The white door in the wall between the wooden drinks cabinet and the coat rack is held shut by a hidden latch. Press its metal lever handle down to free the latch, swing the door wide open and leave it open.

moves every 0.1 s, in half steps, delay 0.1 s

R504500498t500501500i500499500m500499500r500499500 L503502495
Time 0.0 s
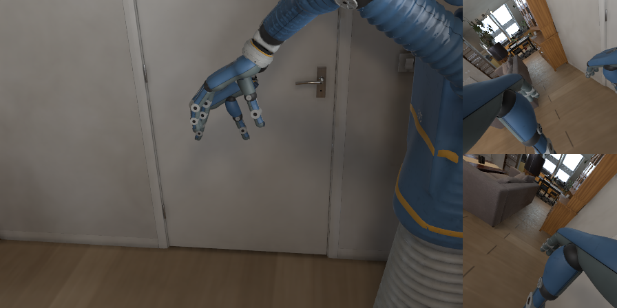C527 R481686663500600500401500515154t526483696i537667699m507668700r478668694e585531654 L492639583500600500599500485154t526517696i537333698m507332700r478331694e565527480

R506500501502502501500t500509502i500491501m500491500r500491500 L505504496
R514498508502504504500t500511502i500488501m500488500r500488500 L509510493
R525490520505510508500t500516501i500486501m500488500r500488500 L520520486
R541482534507516511500i500488500m500488500r500488500 L528530477
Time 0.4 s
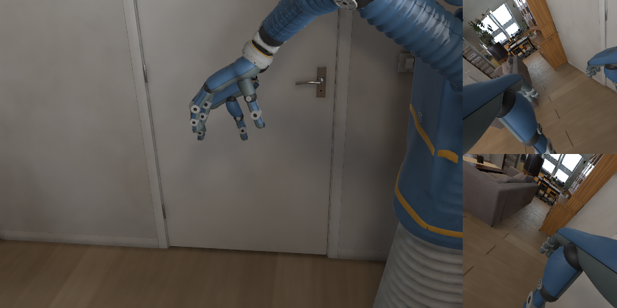C527 R482686664498600501401498517134t527495699i537654700m507656700r478657694e586530652 L492640582500600500599500485154t526517696i537333698m507332700r478331694e564527479

R555476549510522515500t500509499i500489500m500488500r500488500 L538546467
R567470563514530520500t500510500i500489500m500488500r500488500 L546562458
R575468573515534521500t500512500i500488500m500488500r500488500 L553576450
R578464579517538522500t500512500i500489500m500488500r500488500 L558584446
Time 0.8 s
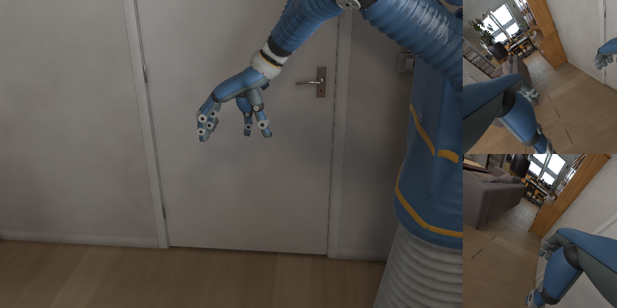C527 R491681673488599507406486531105t527509698i537639700m507641700r478641694e589524644 L498649577499600500599501485154t526517696i537333698m507332700r478331694e565528475

R579464582518538520500t500510500i500489500m500488500r500488500 L560590443
R578464584518540520500t500510500i500488500m500488500r500488500 L562590444
R580464585519540518500t500510500i500488500m500488500r500488500 L563592442e465558481
R578464584519542518500t500509500i500488500m500488500r500488500e474532426 L563592442e463564480
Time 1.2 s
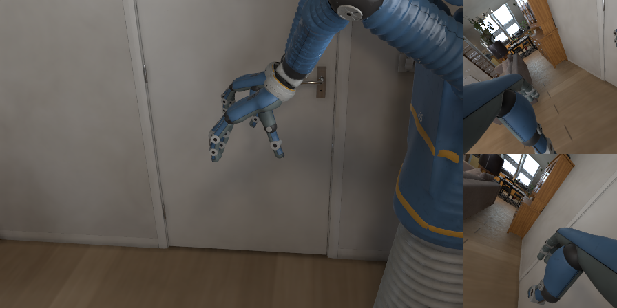C527 R503675687477595519417471548077t527522698i537624700m507625700r478626694e590523632 L507662568499600501599501485154t526517696i537333698m507332700r478331694e563532471

R576462583520542517500t500509500i500494500m500489500r500490500e480526463 L563594442e461566479
R576460583520544514500t500509500i500494500m500495500r500495500e483520485 L563592442e463568480
R576460583518546513500t500499500i500498500m500499500r500497500e485518502 L564594443
R576460583518546513500t500507499i500492499m500497499e483522490 L566592444
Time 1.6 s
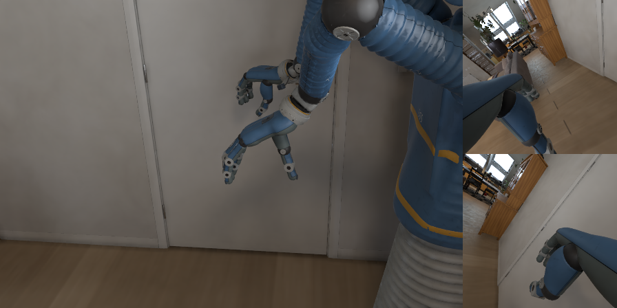C527 R514668700474590534434458562059t527531698i537615700m507616700r478616694e590522629 L517677559499600501599501485154t526517696i537333698m507332700r478331694e559540465

R573458581519546511500t500503500i500499500m500498500e481524493 L563592445
R570458577519546511500t500505500e480524498 L564594443
R567456575518546509500t500507499i500498500m500498500e479526492 L563594442
R565456574518546509500t500501500i500501500m500501500e477526496 L564594443
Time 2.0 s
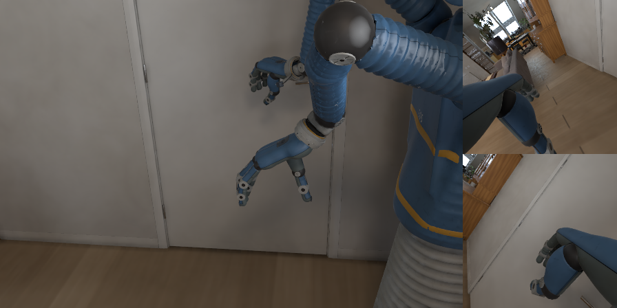C527 R527660715478584550457446572049t527538697i537612700m507613699r478615694e591521629 L527693549499600501599501485154t526517696i537333698m507332700r478331694e554551461

R564454573516546508500m500501500e481522516 L564592443
R562452572516548508500m500501500e480522525 L564592443
R562452572516548508500 L564592443
R561454569515548506500 L563594445
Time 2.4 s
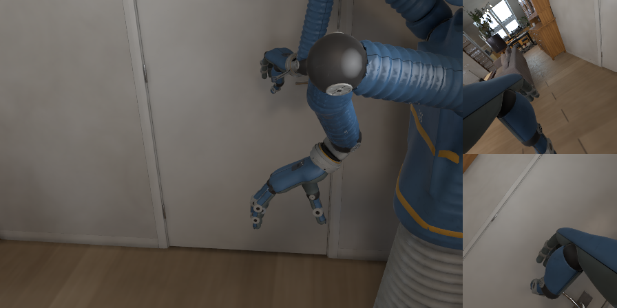C527 R535653726487579560476439576053t527536698i537614700m507615699r478615694e591521631 L536705541499600501599501485154t526517696i537333698m507332700r478331694e551564457

R558452567515548506500 L562592444
R556452566515548506500 L561588445e489588479
R552454561514544504500 L558580451
R544460554514538504500 L549568457
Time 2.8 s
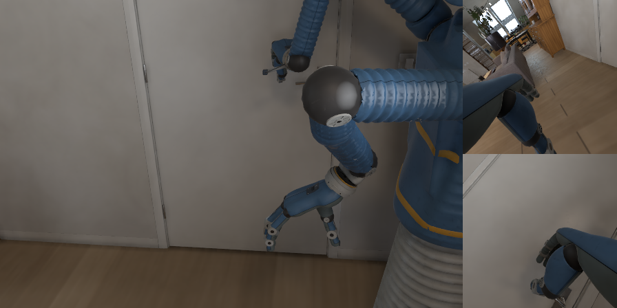C527 R545645737501574567498433574053t527536698i537614700m507615699r478615694e591522632 L545719533499600500599501485154t526517696i537333698m507332700r478331694e549578453

R535470542511530502500 L537552469
R526480530508522502500 L528538477
R516488519 L517524487
hold
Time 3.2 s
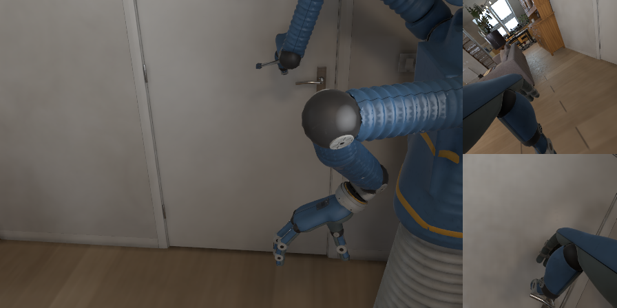C527 R550640743510571569510430571053t527536698i537614700m507615699r478615694e590523634 L550726528500600500599500485154t526517696i537333698m507332700r478331694e548586451

hold
hold
L504502498
R503500499
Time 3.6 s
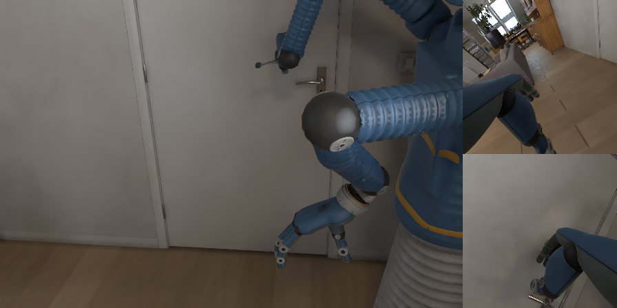C527 R550640743510571570510430570053t527536698i537614700m507615699r478615694e589523635 L550726528500600500599500485154t526517696i537333698m507332700r478331694e548586451

hold
hold
R505500499 L505504499
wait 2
R504500500 L505504499
